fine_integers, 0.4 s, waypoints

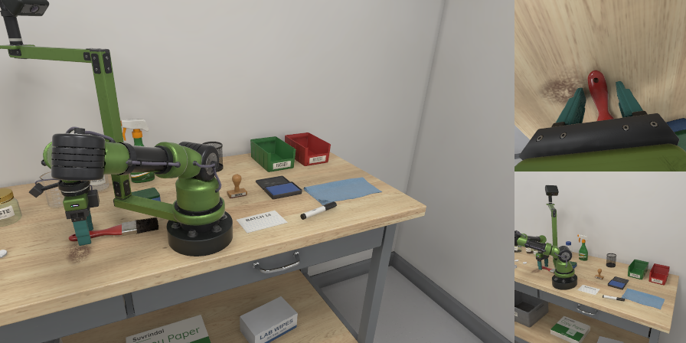R -119 275 14, 0 0 -100, 75 66 0, 57. Camera -656 -421 521, 85 34 -40, 37 -93 1
-11927,27471,1439,12863,28621,45,5658

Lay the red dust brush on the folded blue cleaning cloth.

-11921,27460,1413,12849,28624,47,1103
